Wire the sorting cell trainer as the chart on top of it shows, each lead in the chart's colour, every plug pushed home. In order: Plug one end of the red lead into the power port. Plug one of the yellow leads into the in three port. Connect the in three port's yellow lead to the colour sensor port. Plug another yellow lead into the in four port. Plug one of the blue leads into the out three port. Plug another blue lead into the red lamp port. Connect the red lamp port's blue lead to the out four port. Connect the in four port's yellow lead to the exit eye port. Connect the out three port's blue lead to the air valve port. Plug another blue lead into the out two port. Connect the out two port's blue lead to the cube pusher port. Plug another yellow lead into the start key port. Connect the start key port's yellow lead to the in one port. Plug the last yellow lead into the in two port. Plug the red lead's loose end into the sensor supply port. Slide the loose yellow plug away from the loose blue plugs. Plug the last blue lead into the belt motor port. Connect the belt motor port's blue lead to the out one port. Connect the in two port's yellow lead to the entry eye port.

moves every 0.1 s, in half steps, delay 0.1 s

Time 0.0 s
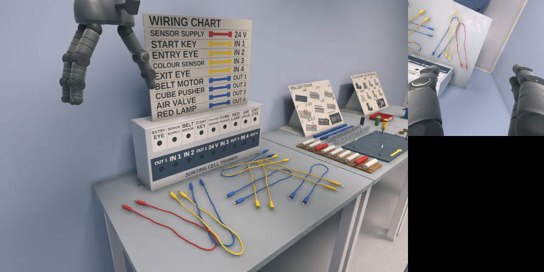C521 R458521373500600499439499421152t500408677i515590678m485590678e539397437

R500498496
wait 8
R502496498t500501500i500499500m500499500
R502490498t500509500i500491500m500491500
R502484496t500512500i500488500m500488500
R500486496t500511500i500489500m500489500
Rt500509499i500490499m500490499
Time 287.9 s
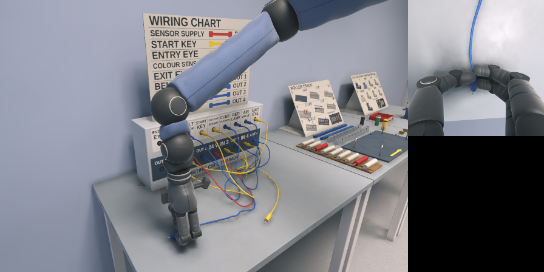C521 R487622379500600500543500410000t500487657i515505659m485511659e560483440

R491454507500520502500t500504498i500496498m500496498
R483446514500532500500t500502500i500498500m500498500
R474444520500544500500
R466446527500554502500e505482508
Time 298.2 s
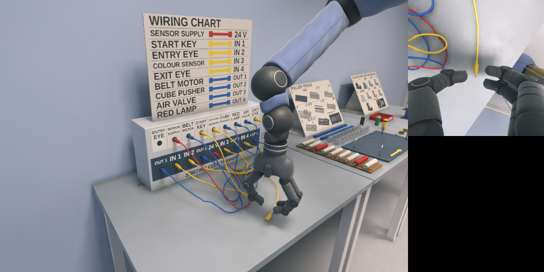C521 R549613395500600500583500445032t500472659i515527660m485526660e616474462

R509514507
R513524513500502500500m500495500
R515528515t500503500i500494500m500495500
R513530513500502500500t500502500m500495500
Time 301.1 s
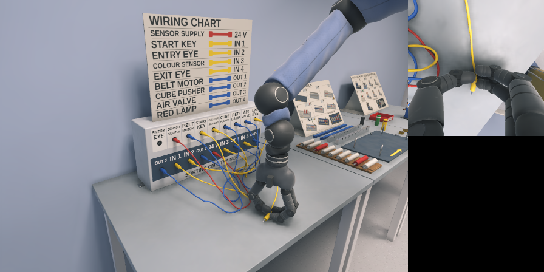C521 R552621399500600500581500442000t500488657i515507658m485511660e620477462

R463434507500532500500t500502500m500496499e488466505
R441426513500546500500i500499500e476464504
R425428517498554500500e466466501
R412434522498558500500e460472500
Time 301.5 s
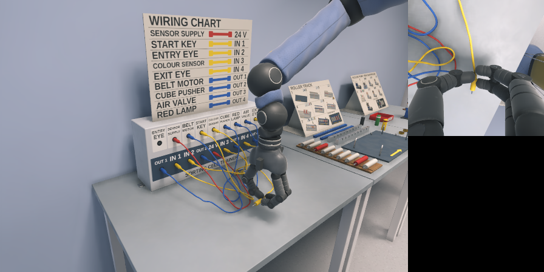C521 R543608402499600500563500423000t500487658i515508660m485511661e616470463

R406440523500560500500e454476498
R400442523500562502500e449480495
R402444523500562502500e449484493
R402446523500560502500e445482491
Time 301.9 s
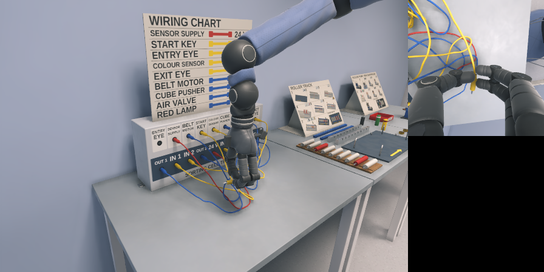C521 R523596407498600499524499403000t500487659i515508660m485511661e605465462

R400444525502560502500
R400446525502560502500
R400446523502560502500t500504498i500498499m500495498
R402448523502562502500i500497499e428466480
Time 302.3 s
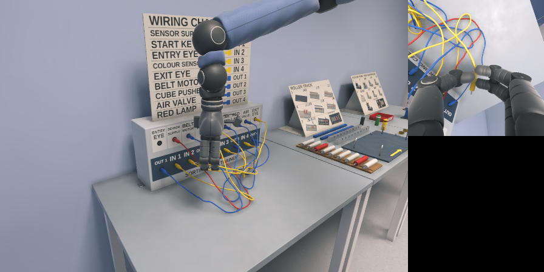C521 R502585413497600500480500402000t500487659i515507660m485510660e592462459

R402452525502562502500t500505497e422452477
R409466532502558502500t500506497i500497498m500494497e436472478
R421484535502554504500i500497498e446498479
R441502535502544504500t500507496m500493497e462516483
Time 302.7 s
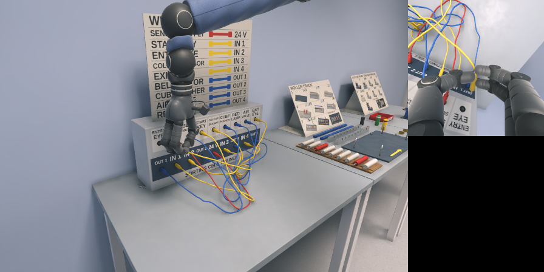C521 R481577419497600502441500420000t500487659i515506659m485510661e578455454

R460512528502532502500i500496498e473522486
R481514516502520502500t500508496m500492496e483518491
R494512505502510502500i500496498
R500506498t500507496
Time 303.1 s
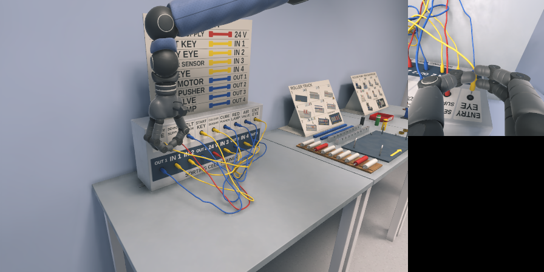C521 R474580425497600503425500434000t500488659i515505659m485510661e574458452

R500500498t500505497i500498499m500494497
hold
hold
R500498498t500503498i500499500m500495498
R498498502
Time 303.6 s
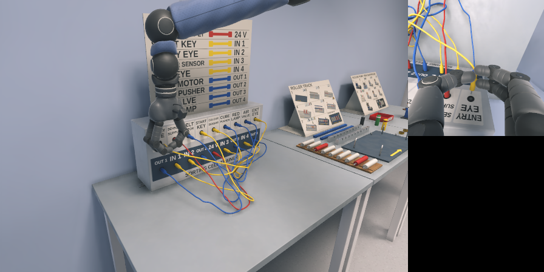C521 R474580425497600504425500434000t500488659i515505659m485510661e574459452

R494498505500498498500
R494498505498496498500
R494498505t500505497i500498498m500495497
R496498504500498500500
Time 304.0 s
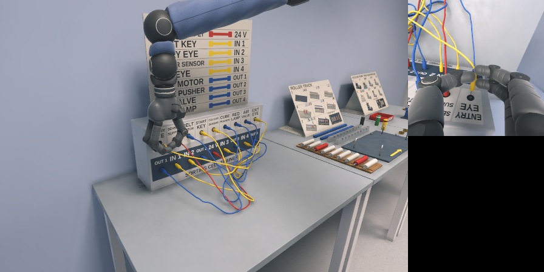C521 R473581426497600503426500433000t500487659i515506660m485510661e573459452

R494498505500496498500
R494498505
R495498507500498500500t500504498i500499500m500495498
R494502505
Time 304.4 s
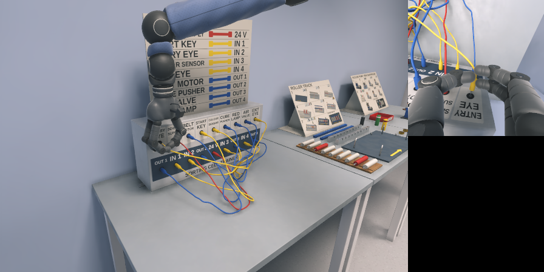C521 R471581428498600502427500432000t500488659i515505659m485510661e572459451

R496502504500500500500
R496500504
R495496507
R495494507
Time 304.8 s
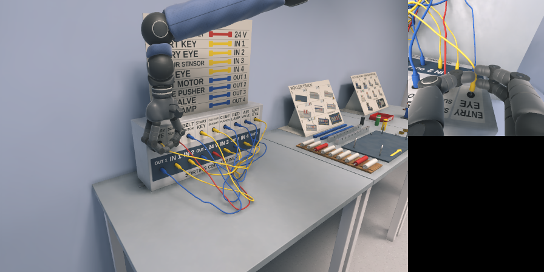C521 R471582429498600502427500431000t500487659i515506660m485510661e571459451

R497490508t500505497i500497498m500494497
R497490508t500506497
R500500496t500506496m500493496
Rt500507496i500497498
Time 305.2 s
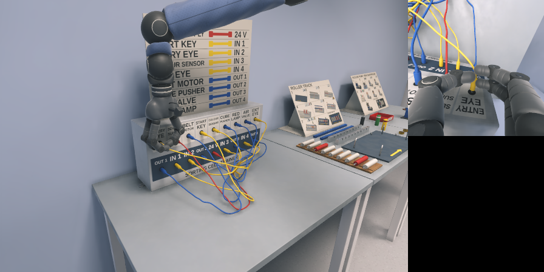C521 R470581430498600502427500431000t500488659i515505660m485510661e571459451

hold
Rt500508495i500496497m500492496
hold
hold
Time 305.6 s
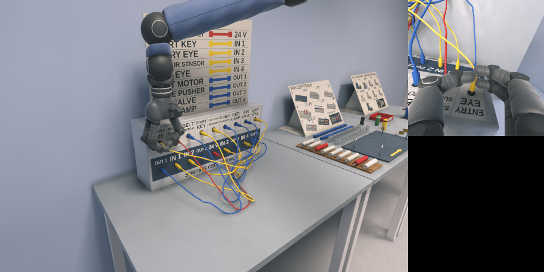C521 R470581430498600502427500431000t500488659i515505659m485510661e571459451

R502496496t500509495i500495497m500491496
R502492498
R498490500t500510494m500490495
R494492505i500494497
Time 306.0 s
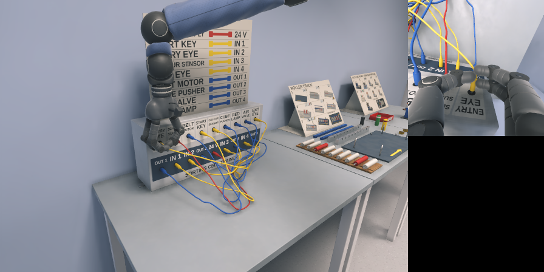C521 R470581430498600502427500431000t500488659i515504659m485510661e571459451

R493494507i500495497
R491496511t500510493i500494496m500489494
R489496513t500511493
R489496513m500488494
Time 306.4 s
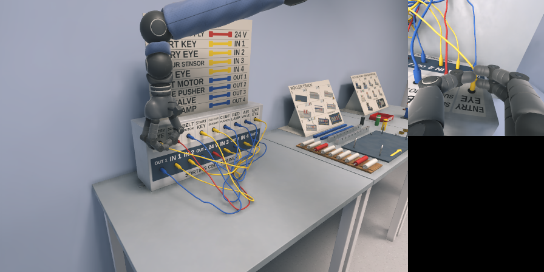C521 R470581431498600502427500431000t500488659i515504659m485510661e571459451

R489494513t500512493i500493496
R493496507t500512492m500487493
Rt500513492i500493495
Ri500492495
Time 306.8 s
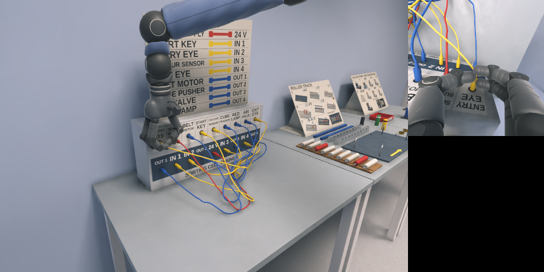C521 R469581431498600502427500431000t500488659i515504659m485510661e570459450

hold
Rt500513491m500486492
R494496505t500509494i500497497m500491495
R496496502t500500497i500506499m500500497
R498496500t500493500i500513501m500507499
R498496498t500492500i500513501m500508499
R500490498t500492501m500508501
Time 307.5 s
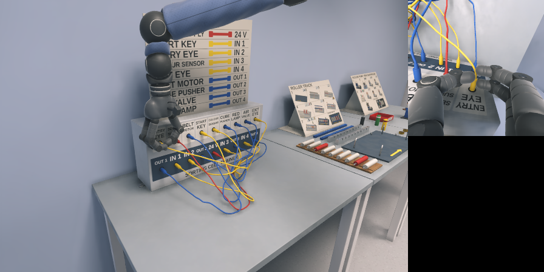C521 R469581431498600502427500431007t500485658i515514659m485515660e571459451

R502484498t500494501i500504501m500503501
R510474497502500502500t500498500
R522460498504500504500t500501500m500499500
R542442500509502507500e546464524
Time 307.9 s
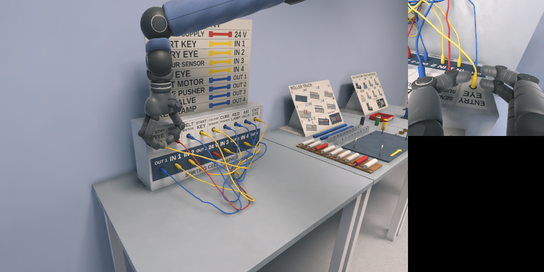C521 R471576432497600504427500432016t500480658i515518660m485518661e574456452

R558430503511504511500t500497500i500504500m500504500e565432530
R579422507515506513500t500492500i500509500m500509500
R591418508518506516500t500492500e606442535
R599424507520508516500e609460530
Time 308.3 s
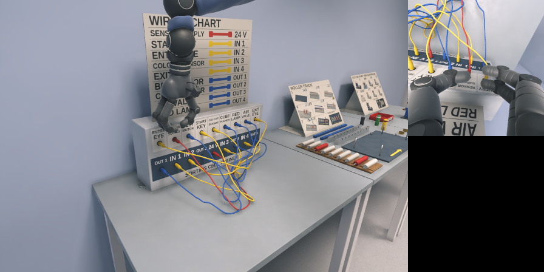C521 R486561434487598515425500434028t500474659i515524660m485524660e592443460

R599418509520508516500e609462524
R595418509519506514500e606462518
R595422507521506514500e606466514
R593428508521508514500e597474509
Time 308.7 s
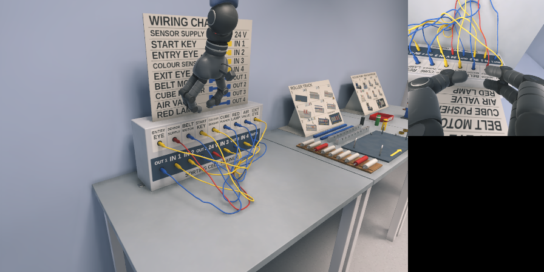C521 R506544437476592530422499438032t500472659i515527660m485526661e615434464

R585436506519508512500e583478505
R567456506517506511500e562472500
R547478504513504507500e542468498
R526498500508502503500e516476497
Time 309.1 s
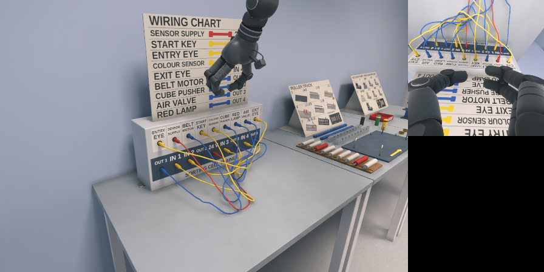C521 R521535439469586541419499441032t500472659i515527660m485526661e628428464

R512506499e506486497
hold
hold
hold
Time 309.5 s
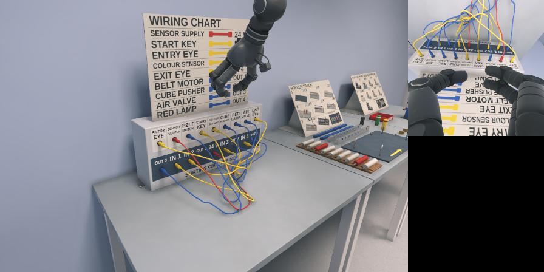C521 R522536439469585543419500442032t500472659i515527660m485526661e628425464

hold
hold
hold
hold
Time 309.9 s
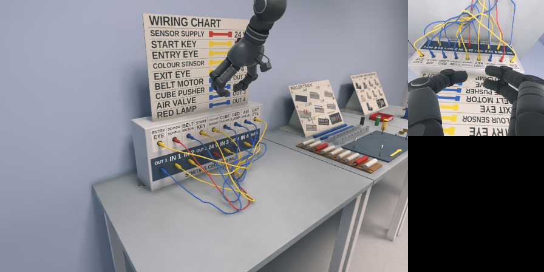C521 R522536439469585543419500442032t500472659i515527660m485526661e628425464

R500498496
hold
hold
hold
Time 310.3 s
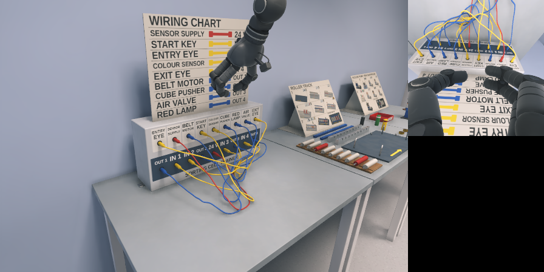C521 R522536439469585543419500442032t500472659i515527660m485526661e628425464

done
